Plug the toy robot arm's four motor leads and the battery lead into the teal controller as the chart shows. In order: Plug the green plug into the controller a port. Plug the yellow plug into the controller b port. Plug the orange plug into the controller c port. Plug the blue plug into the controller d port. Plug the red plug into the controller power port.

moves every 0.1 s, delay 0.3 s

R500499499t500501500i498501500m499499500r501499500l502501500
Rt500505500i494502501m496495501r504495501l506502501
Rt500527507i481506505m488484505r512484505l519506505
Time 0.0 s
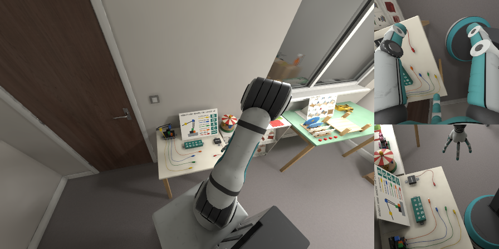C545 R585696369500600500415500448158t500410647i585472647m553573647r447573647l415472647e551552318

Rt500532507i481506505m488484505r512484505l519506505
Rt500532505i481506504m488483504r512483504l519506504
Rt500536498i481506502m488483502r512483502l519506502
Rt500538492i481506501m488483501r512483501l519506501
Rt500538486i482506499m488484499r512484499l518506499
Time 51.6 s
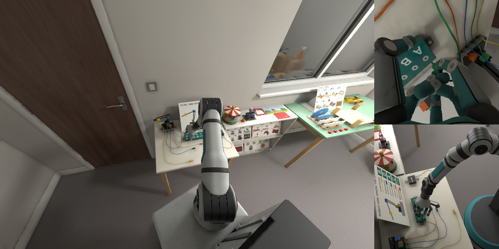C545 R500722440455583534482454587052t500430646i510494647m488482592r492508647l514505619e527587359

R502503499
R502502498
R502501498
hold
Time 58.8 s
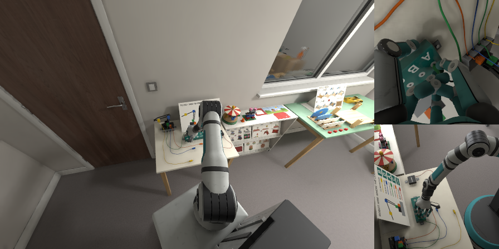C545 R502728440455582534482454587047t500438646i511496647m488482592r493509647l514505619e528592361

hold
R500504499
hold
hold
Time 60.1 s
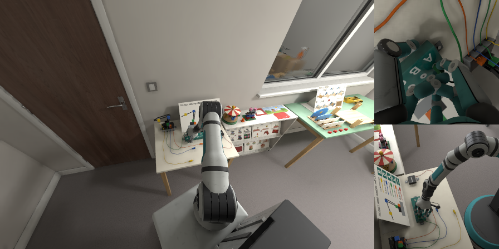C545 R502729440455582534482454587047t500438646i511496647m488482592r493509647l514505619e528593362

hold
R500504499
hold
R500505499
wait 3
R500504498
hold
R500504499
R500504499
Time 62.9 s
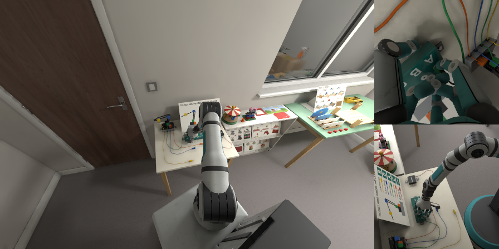C545 R502730440455582534482454587046t500439646i512496647m488482592r493509647l514505619e528594362

hold
hold
R500500498
R500499499
hold
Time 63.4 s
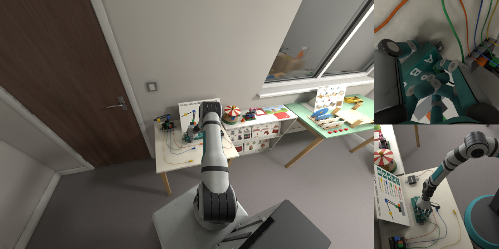C545 R502730440455583534482454587046t500439646i511496647m488482592r493509647l514505619e528594361

R500499499
R500498498
hold
hold
hold
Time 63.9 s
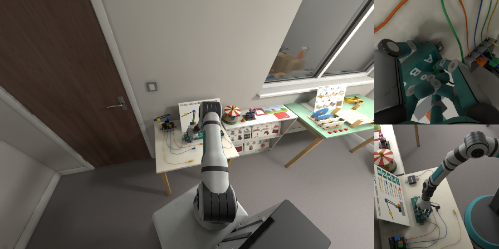C545 R502730440455583534482454587046t500439646i511495647m488482592r493509647l514505619e528594361

hold
R500498499
hold
hold
R500498499
R500497500
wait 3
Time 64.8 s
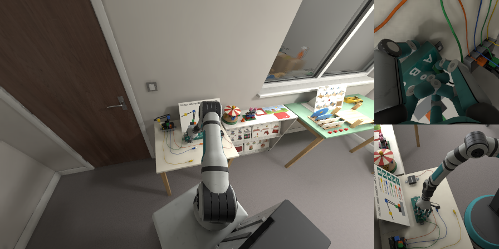C545 R502730440455583534482455587046t500439646i511495647m488482592r492508647l514505619e528594361

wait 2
Ri508497500r495507500
hold
Ri508498500
Ri508498500r495507500
Ri503501500r499504500
Rr501502500
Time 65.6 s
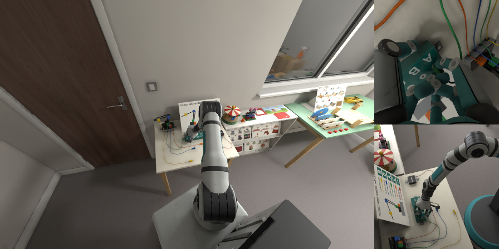C545 R502729440455583534482454587049t500439646i514493646m488482592r490511646l514505619e528593361

Ri499502500
hold
hold
R501498498
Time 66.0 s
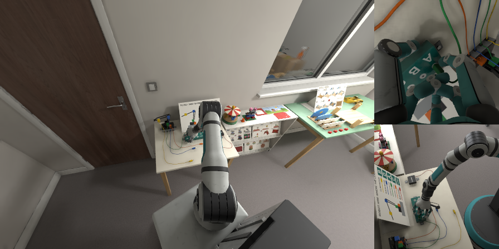C545 R502729440455583534482454587053t500439646i520493646m488482592r487517647l514505619e528593361

R503496496
R505493495
R506491495
R506490494
R506490494
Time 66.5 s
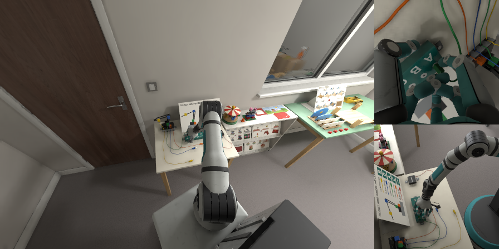C545 R503729439455583534482454587052t500439646i519493646m488482592r488516647l514505619e529593361

R506491494
R506491495
R505493495
R503495496
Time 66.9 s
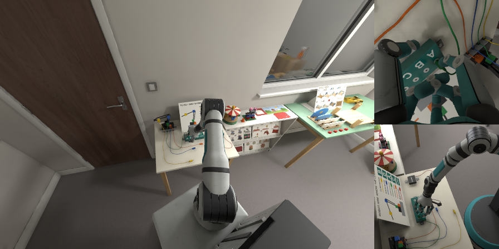C545 R505725437455583534482454587052t500439646i519493646m488482592r488516647l514505619e530588359

hold
R501498499
hold
hold
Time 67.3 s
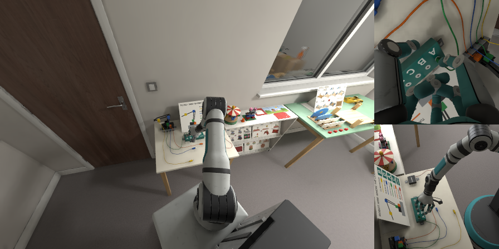C545 R507722435455583534482454587052t500439646i519493646m488482592r488516647l514505619e531586358

R501499498
R502498497
R504496496
R505496495
R505495493499498497500
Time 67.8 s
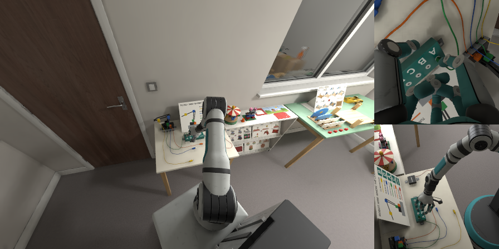C545 R507722435455583534482454587052t500439646i519493646m488482592r488516647l514505619e531585358

R505494492499497495500
R505493489499497492500
R504494485498496490500
R503493483498494488500
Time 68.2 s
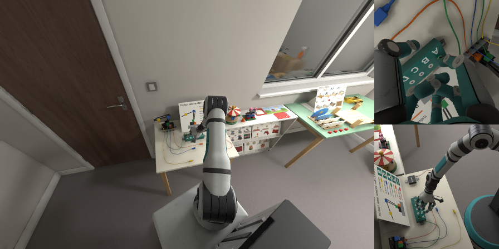C545 R509721433456584533480455587052t500439646i519493646m488482592r488516647l514505619e532583357

R504494481498494487500
R503494479498494486500
R502495477497493486500
R500496476497493486500
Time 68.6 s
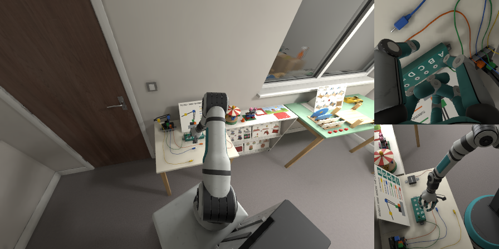C545 R512719428467590528468461586052t500439646i519493646m488482592r488516647l514505619e530577354

R500496477498494487500
R499497478498495488500
R499498480498495489500
R499499481498495489500
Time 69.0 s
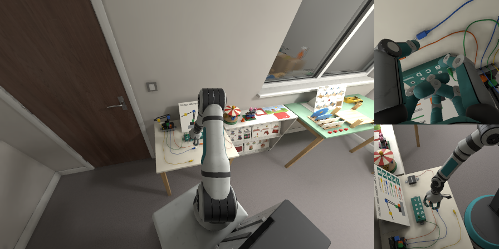C545 R513717418483596523453472584052t500439646i519493646m488482592r488516647l514505619e524570350

R498499481498496489500
R498500481498496489500
R498501481498495489500
R498501479498494487500
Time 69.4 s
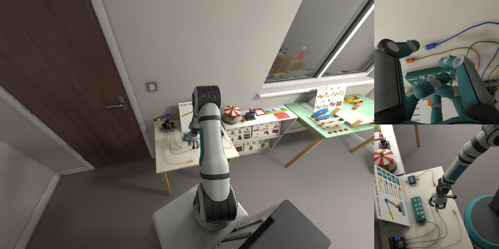C545 R513716409498598519442483580052t500439646i519493646m488482592r488516647l514505619e519566347

R497501478498493486500
R497502479498493485500
R497503480498494485500
R496505480498494485500
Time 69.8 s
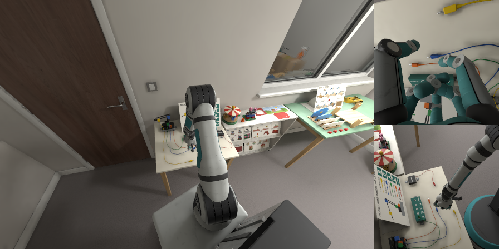C545 R512717401514598517434496575052t500439646i519493646m488482592r488516647l514505619e512565345

R495505481498493485500
R495506483498493486500
R496506484498494486500
R497507485498494486500
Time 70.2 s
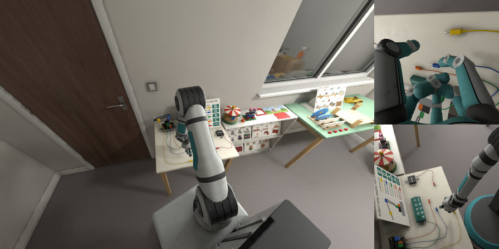C545 R511718392534593516428514568052t500439646i519493646m488482592r488516647l514505619e503566344

R497507487498493485500
R497509488498493485500
R498510489498494486500
R498509492497494486500
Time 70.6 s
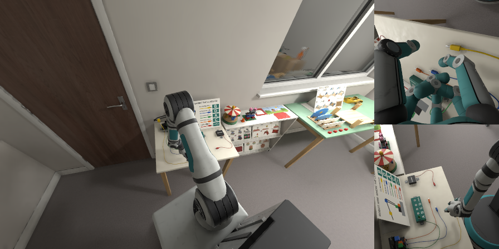C545 R510721385551584518427532560052t500439646i519493646m488482592r488516647l514505619e493572344

R498509493497493486500
R499511494498493486500
R500512495498494486500
R499512496498495488500
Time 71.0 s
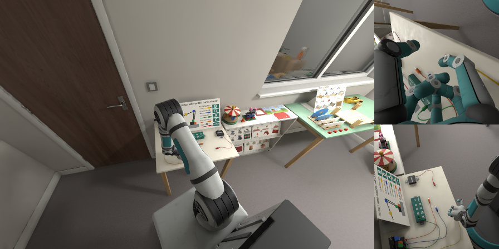C545 R509725381567571521430550551052t500439646i519493646m488482592r488516647l514505619e482582344

R500511497499496491500
R501510498500497495500
R502509499500499499500
R501507499
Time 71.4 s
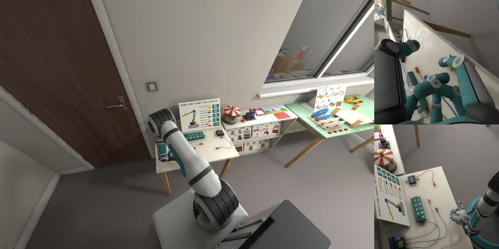C545 R508730379578557526438566543052t500439646i519493646m488482592r488516647l514505619e474595344

R501506499
R501505499
R501504500
R501503500
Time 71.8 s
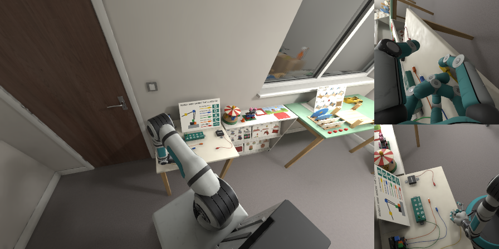C545 R509734378580554527440568541052t500439646i519493646m488482592r488516647l514505619e472600345

R501502500
hold
hold
hold
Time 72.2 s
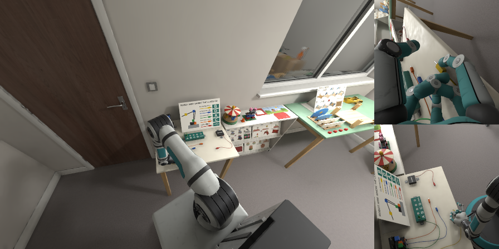C545 R509736378580554527440568541052t500439646i519493646m488482592r488516647l514505619e472602345

hold
hold
R502500500
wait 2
R501499500i496502500r503497500
hold
Rr502497500
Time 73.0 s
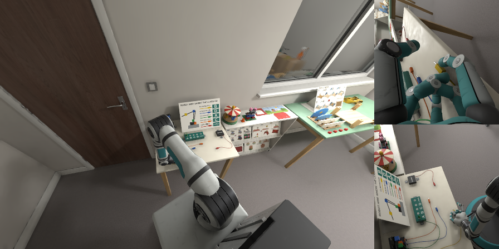C545 R509736378580554527440568541052t500439646i519493646m488482592r488516647l514505619e472603345

hold
hold
hold
hold
hold
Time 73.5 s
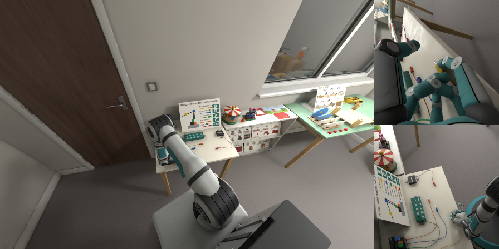C545 R509736378580554527440568541050t500439646i515495646m488482592r490513647l514505619e472603345

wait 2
R501500499
hold
R501500500
hold
R502500500
hold
R501500500
R501500500
hold
R501500499
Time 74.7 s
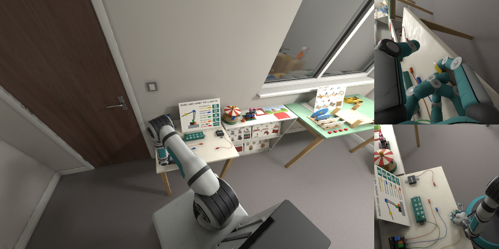C545 R509737378580554527440568541050t500439646i515495646m488482592r490513647l514505619e472603345

R501501499
hold
R501500500
R501500500
hold
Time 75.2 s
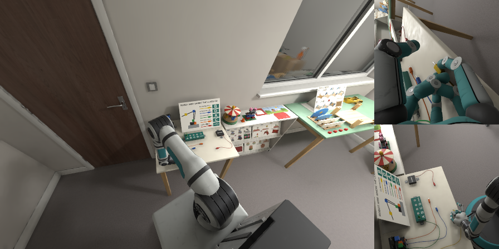C545 R509737378580554527440568541050t500439646i515495646m488482592r490513647l514505619e472603345

R501501500
hold
Ri501500501
Rr501502500
Ri502501502r502503501
Ri503502502
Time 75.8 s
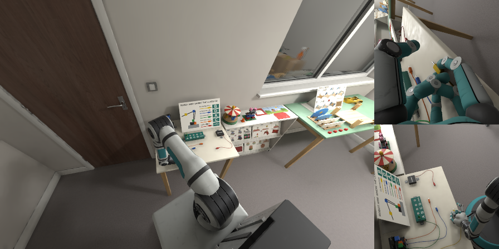C545 R509737379580554527440568541049t500439646i515495646m488482592r490512646l514505619e472604345

Rr502504501
Ri505503501r502505501
hold
Ri489504496r506492497
Ri490504497r505493499
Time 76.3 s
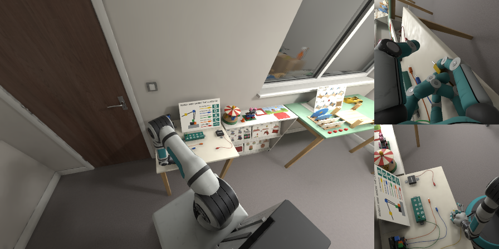C545 R509737379580554527440568541049t500439646i515495647m488482592r491513647l514505619e472604345

Ri491503498
Ri494503498r505497499
hold
hold
hold
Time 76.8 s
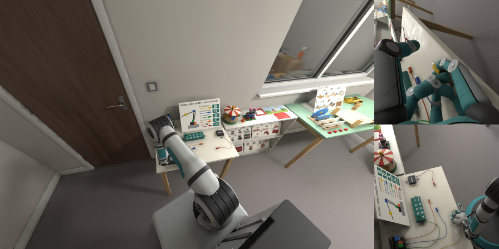C545 R509738379580554527440568541047t500439646i511495647m488482591r491509648l514505619e472604345

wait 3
Ri488505492r509490492
Ri486506490r511487490
Ri486506491
Ri487507492r512489491
Ri488508492r512490491
hold
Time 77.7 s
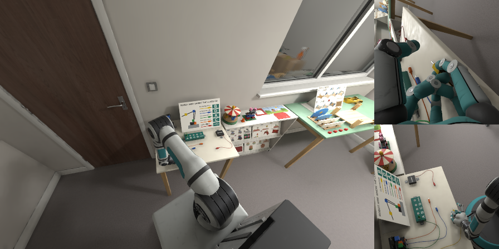C545 R509738379580554527440568541047t500439646i510495647m488482591r491508647l514505619e472604345

hold
hold
hold
R501499500
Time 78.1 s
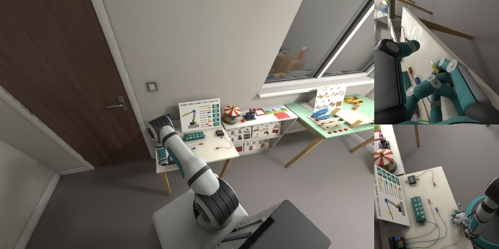C545 R509738378580554527440568541046t500439646i510494647m488482591r491508647l514505619e472604345

R501497500
R502495500
R502494500
R501493501
R501492502
R502491502500500501500
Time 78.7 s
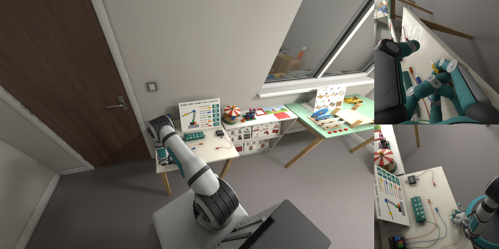C545 R509737379580554527440568541046t500439646i510494647m488482592r491508647l514505619e472603345

R502490503501501502500
R502489505501503505500
R503488507501504508500
R504487509501504509500
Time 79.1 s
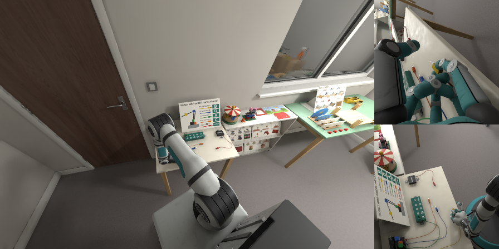C545 R509733379579555527439568541046t500439646i510494647m488482592r491508647l514505619e473600345

R504487511502504510500
R504488514502505511500
R505488515501506511500
R505489517501506512500
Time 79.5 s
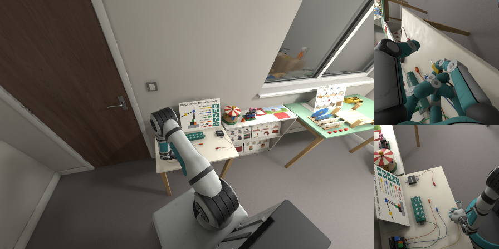C545 R510729382575562524435561545046t500439646i510494647m488482592r491508647l514505619e478591346

R505489518502505512500
R506490519502505511500
R506491520502505512500
R505492521502505512500
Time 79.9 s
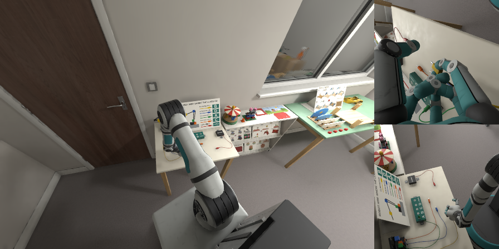C545 R511724389565573520430548552046t500439646i510494647m488482592r491508647l514505619e487582347

R504493520502506511500
R504493520502505511500
R504494520502505512500
R504495520502505512500
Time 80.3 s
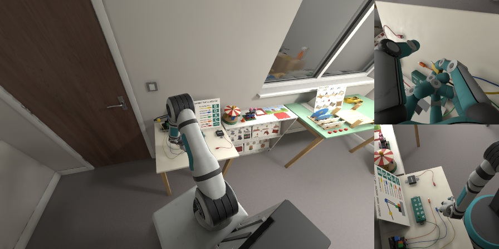C545 R513721398552583518427533559046t500439646i510494647m488482592r491508647l514505619e496576348

R504495520502505512500
R503496519502505512500
R503497519502506512500
R502498519502506511500
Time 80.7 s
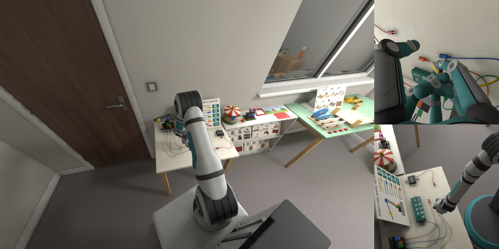C545 R514719407539591517427519566046t500439646i510494647m488482592r491508647l514505619e504573349

R502498518502505511500
R503498517502505512500
R503498518502505512500
R501498518502505512500
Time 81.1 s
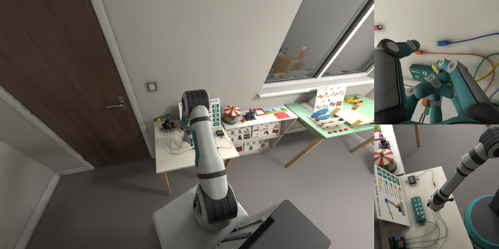C545 R514718416524596517431504573046t500439646i510494647m488482592r491508647l514505619e510573350

R500498517502505512500
R500498515502505512500
R501500513502505512500
R501501513502505512500
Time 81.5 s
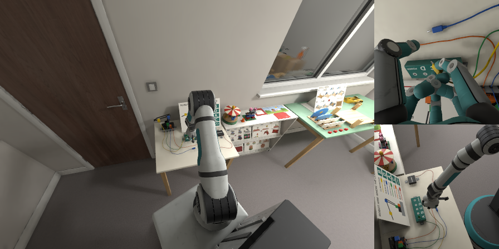C545 R514718424508598518438491578046t500439646i510494647m488482592r491508647l514505619e516574352

R500501512502505512500
R499500512502505511500
R499502511502505511500
R499502511502506512500
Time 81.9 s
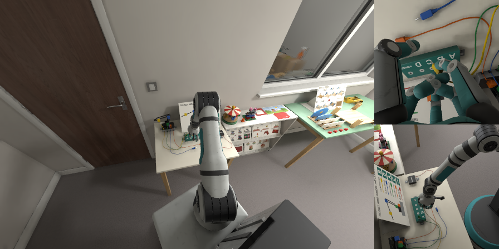C545 R514718431492598521447478582046t500439646i510494647m488482592r491508647l514505619e522577354

R498502509502506512500
R498502507502505512500
R499502506502505512500
R499503506502505512500
